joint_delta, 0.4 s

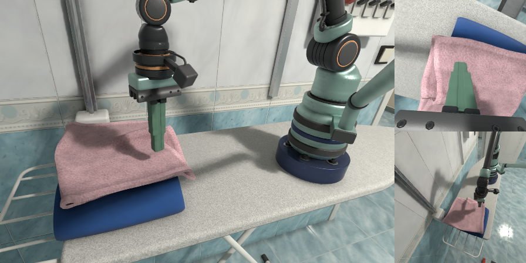R joints -45 22 106 52 73, 293 291 1007, 0 0 -100, 48 88 0, 0. Camera 69 610 1244, 36 -81 -47, -90 -43 5

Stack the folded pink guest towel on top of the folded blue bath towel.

R517532536432453501
